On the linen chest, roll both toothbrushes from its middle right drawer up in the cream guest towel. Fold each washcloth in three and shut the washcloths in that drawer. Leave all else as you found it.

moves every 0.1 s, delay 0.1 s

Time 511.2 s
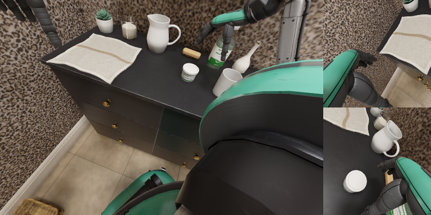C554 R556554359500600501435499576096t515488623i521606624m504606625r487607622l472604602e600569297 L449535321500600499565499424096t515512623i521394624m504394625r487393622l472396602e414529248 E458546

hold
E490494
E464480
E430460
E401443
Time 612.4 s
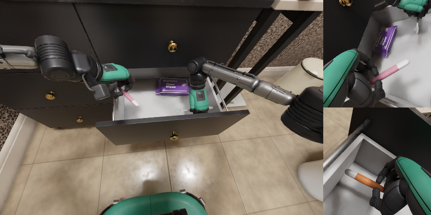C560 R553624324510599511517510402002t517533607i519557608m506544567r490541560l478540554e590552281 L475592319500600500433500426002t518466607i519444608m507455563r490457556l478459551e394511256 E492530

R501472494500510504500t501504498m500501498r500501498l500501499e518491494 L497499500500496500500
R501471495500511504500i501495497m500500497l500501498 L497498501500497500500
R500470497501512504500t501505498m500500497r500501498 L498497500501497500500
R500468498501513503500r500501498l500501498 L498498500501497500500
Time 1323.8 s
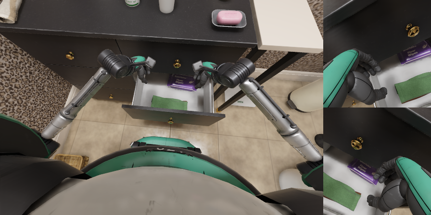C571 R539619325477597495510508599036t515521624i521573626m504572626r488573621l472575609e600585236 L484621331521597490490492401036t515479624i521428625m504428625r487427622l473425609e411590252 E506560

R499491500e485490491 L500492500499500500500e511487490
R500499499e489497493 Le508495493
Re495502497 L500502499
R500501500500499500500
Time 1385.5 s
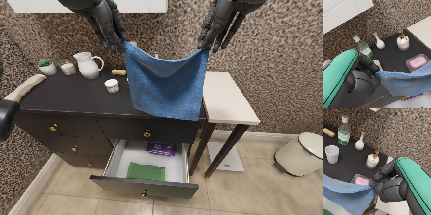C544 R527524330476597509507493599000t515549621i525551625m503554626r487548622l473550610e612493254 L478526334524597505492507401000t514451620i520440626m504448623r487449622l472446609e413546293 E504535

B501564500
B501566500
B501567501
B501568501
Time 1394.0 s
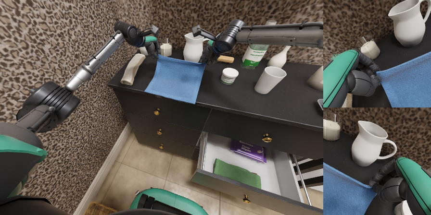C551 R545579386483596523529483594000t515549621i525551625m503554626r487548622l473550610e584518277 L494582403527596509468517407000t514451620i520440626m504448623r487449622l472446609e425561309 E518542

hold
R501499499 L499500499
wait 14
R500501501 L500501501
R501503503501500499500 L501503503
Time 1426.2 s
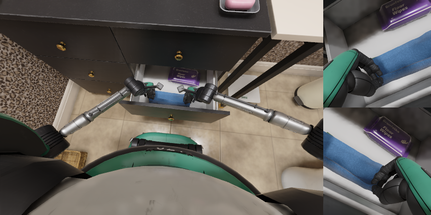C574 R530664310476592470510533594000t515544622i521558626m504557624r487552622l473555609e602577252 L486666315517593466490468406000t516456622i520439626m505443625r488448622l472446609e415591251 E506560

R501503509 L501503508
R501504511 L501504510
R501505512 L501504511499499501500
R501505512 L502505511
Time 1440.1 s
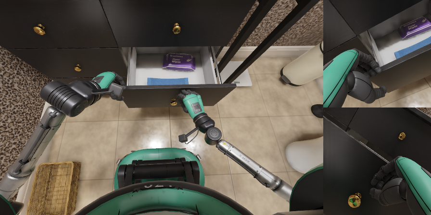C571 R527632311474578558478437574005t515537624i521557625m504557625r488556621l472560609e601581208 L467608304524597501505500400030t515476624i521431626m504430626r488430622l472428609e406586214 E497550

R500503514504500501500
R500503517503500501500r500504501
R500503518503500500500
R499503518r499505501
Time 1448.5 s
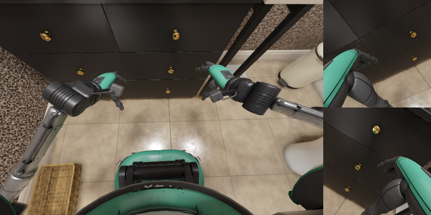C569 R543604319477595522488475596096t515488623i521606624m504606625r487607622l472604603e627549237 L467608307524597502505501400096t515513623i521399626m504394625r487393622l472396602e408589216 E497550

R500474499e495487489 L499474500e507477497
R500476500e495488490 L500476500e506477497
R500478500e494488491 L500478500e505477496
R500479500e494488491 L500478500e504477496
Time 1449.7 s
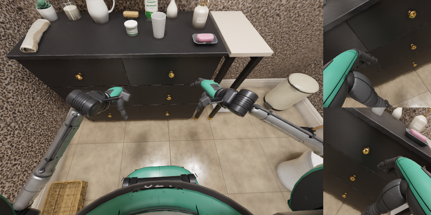C559 R542612335477595521488475596096t515488623i521606624m504606625r487607622l472604603e619570242 L466617324524597502505501400096t515513623i521399626m504394625r487393622l472396602e414597228 E497550

Re493501493 L500498499e504492497
R500501500
hold
R500498501500500500500
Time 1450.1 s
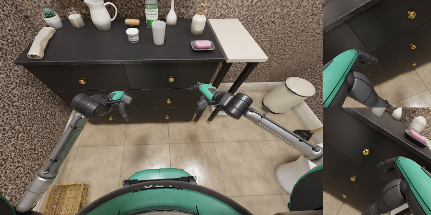C558 R542616337477595521488476596096t515488623i521606624m504606625r487607622l472604603e616573241 L466620325524597501505499400096t515513623i521399626m504394625r487393622l472396602e416597229 E497550

hold
E504496
E522478
E547453
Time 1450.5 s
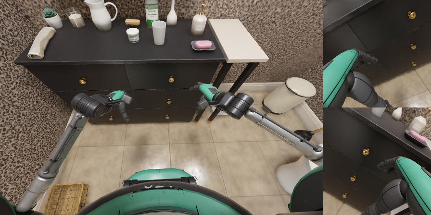C558 R543615336477595521489476596096t515488623i521606624m504606625r487607622l472604603e616573240 L467620325524597501504500400096t515513623i521399626m504394625r487393622l472396602e416597229 E498550

E565434
E564436
E543457
hold
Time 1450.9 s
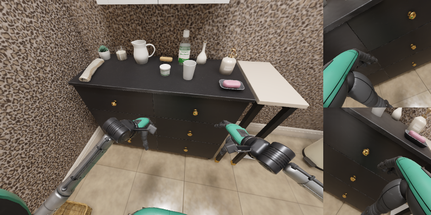C544 R566619321483595526512476596096t515488623i521606624m504606625r487607622l472604603e615577210 L489624328523597495481500402096t515513623i521399626m504394625r487393622l472396602e417601246 E511536

hold
hold
hold
hold
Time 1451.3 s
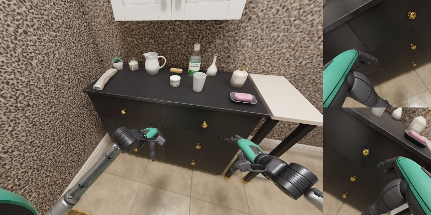C541 R570620317484595527516476596096t515488623i521606624m504606625r487607622l472604603e614578204 L494625328523597494476500403096t515513623i521399626m504394625r487393622l472396602e418602250 E514533

hold
hold
hold
hold
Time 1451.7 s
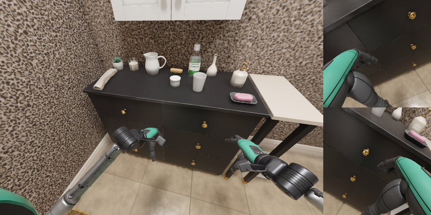C541 R570620317484595527516476596096t515488623i521606624m504606625r487607622l472604603e614578204 L494625328523597494476500403096t515513623i521399626m504394625r487393622l472396602e418602250 E514533

hold
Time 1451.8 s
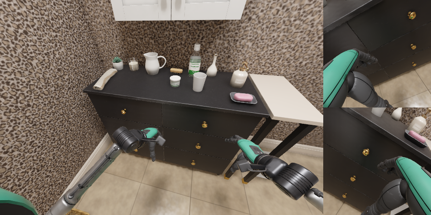C541 R570620317484595527516476596096t515488623i521606624m504606625r487607622l472604603e614578204 L494625328523597494476500403096t515513623i521398626m504394625r487393622l472396602e418602250 E514533

hold
hold
hold
hold
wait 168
done
